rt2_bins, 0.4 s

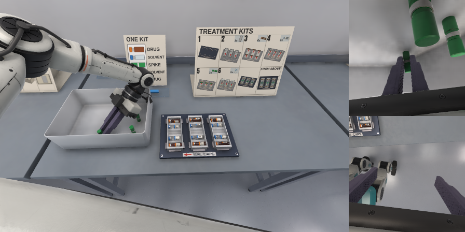R 290 -329 322, 0 0 -100, 0 -100 0, 128. L 369 328 33, -64 51 -57, -63 -78 0, 14. Base. Head 10 52. Camera 144 13 486, 60 11 -79, 17 -98 0

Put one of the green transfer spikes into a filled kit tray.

0 128 128 128 128 128 128 0 130 117 151 118 116 120 238 128 128 128 128 128
